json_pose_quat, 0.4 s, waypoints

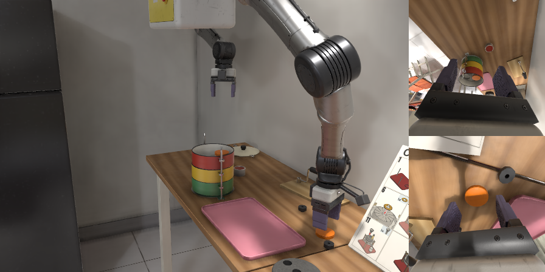R 250 -392 50, 0 0 -100, -90 -43 0, 68. L 233 250 304, -8 -11 -99, 82 -57 0, 70. Base. Camera -415 -1140 562, 36 89 -27, 93 -38 -1
{"right": {"position": [0.250, -0.392, 0.050], "rotation": [0.001, 0.846, -0.533, -0.001], "gripper": 0.068}, "left": {"position": [0.233, 0.250, 0.304], "rotation": [0.033, 0.884, 0.462, -0.060], "gripper": 0.070}, "base": [0.000, 0.000, 0.000]}

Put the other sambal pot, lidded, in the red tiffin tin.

{"right": {"position": [0.251, -0.391, 0.014], "rotation": [0.001, 0.846, -0.533, 0.000]}, "left": {"position": [0.233, 0.250, 0.305]}}
